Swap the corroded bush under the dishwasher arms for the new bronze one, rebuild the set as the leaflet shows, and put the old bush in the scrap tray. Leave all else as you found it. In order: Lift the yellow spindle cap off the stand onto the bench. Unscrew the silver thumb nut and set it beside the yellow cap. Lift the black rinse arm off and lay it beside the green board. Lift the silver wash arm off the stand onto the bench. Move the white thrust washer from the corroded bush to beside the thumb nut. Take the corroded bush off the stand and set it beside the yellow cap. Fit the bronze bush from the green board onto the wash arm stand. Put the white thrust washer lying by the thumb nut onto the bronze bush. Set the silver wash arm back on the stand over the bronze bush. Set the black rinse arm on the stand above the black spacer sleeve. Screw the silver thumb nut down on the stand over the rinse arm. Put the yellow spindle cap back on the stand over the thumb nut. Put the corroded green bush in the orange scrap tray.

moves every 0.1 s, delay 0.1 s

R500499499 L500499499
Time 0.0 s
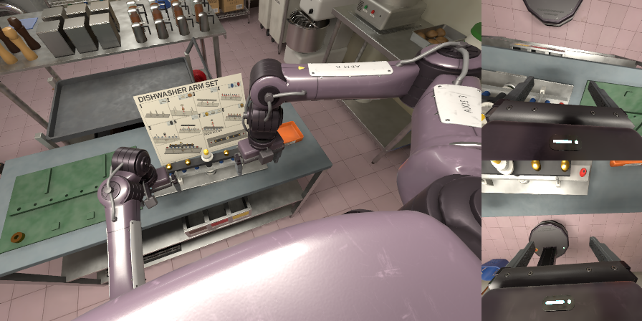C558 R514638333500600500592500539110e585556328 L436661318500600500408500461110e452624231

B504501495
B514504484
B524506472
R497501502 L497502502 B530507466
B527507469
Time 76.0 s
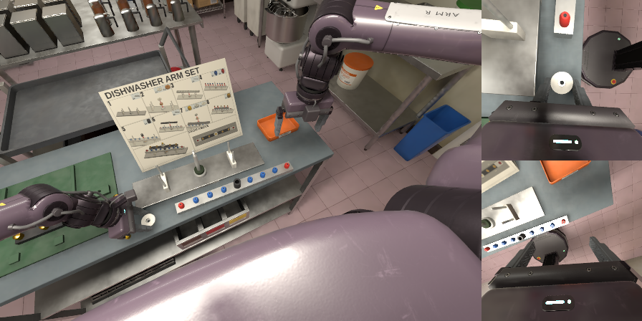C558 R542618351500600500599500514110e603535314 L426670300535593514539500408043e376557239

hold
hold
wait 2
L500489500
L500477500e498487497
L502464501
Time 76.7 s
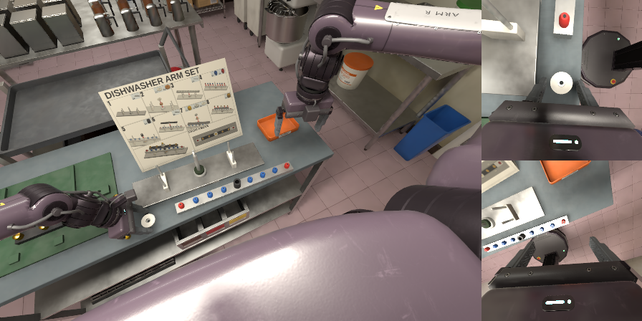C558 R542618351500600499599500514110e603535314 L427668300535593514539500408060e376556238

L505455504
L508452509
L513453514500500500492
L519460523
L525469530
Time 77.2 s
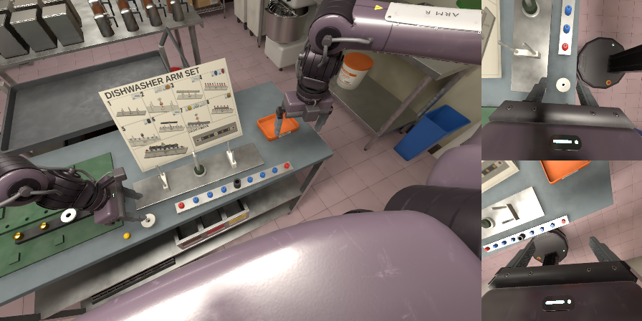C558 R542618352500600500599500514110e603535314 L430645305534593515539500408060e375546235

L530480535e516490541
L533490538e520494545
L533496538e523499544
L533502537
L532509536
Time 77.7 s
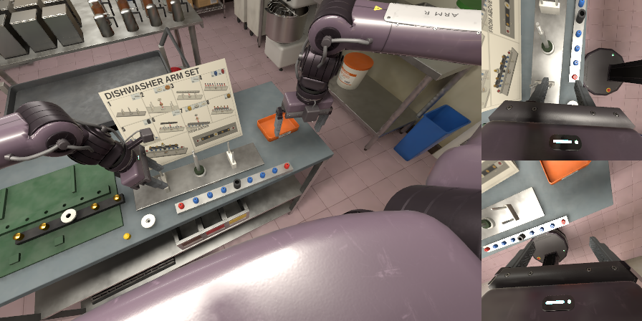C558 R542618351500600499599500514110e603535313 L446636324534593514539500408052e384542256

L529516534
L524528530
L519537524
L512543515
L506543507
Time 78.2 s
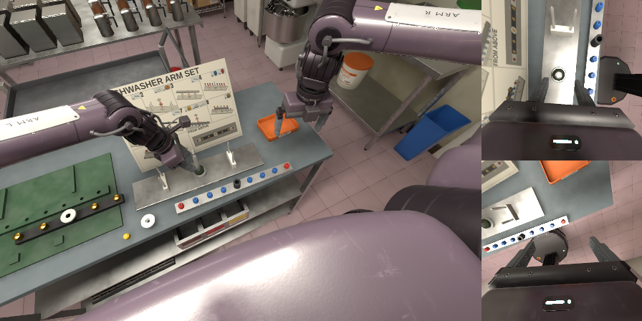C558 R542618351500600499599500514110e603535313 L461648343535593514539499408052e400551275

L501535501
L499524498
L498511498
hold
hold
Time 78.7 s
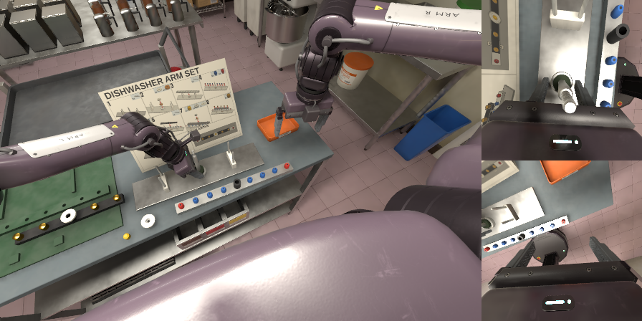C558 R542618351500600499599500514110e603535313 L463664345535593514539500408052e406561278

L500500498500500500460
L500500498500500500460
L499499498500500500460
L499499499
L499499499500500500460
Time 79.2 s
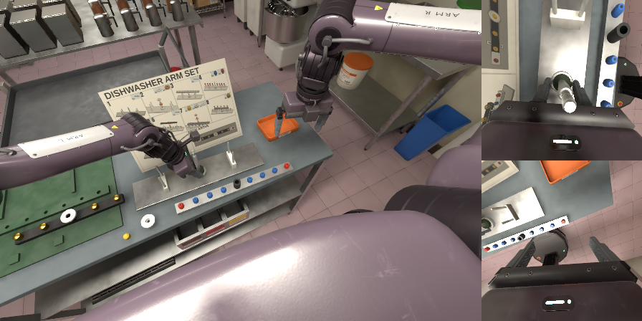C558 R542618351500600499599500514110e603535313 L463664345534593514539500408037e406561278

L500499499500500500490
L500499499500500500490
L500499499501500500490
hold
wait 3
L499488499
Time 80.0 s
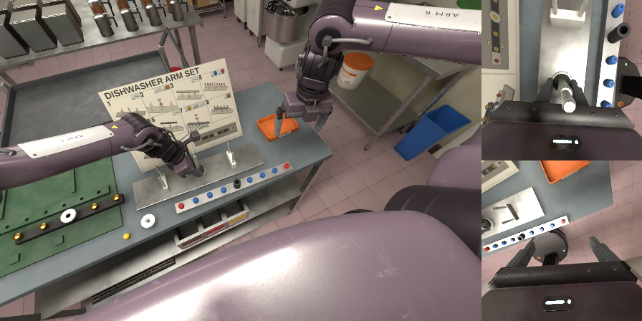C558 R542618351500600499599500514110e603535313 L463664345534593515539500408035e406561278

L499475499
L499464498
L499458498
L499455499
L499455499
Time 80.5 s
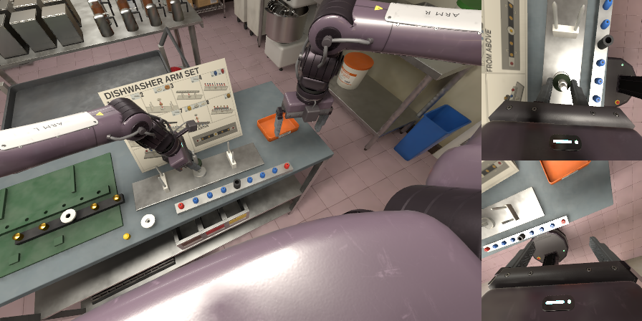C558 R542618351500600499599500514110e603535313 L463650345534593515539501408035e402553276

L499456499
L497459497
L488471487
L476485476e480488479
L467499468
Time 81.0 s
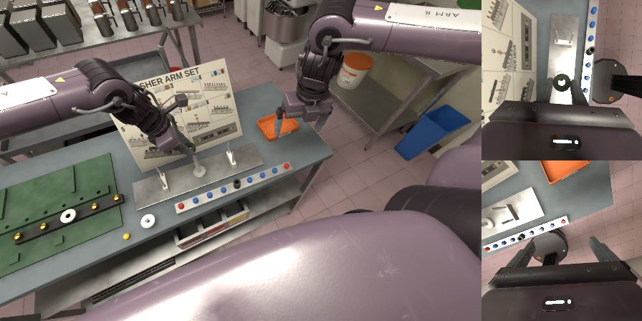C558 R542618351500600499599500514110e603535313 L460628343534593515539501408035e397541271

L462508464
L461513464
L462516464
L463516463499500500500
L462515463
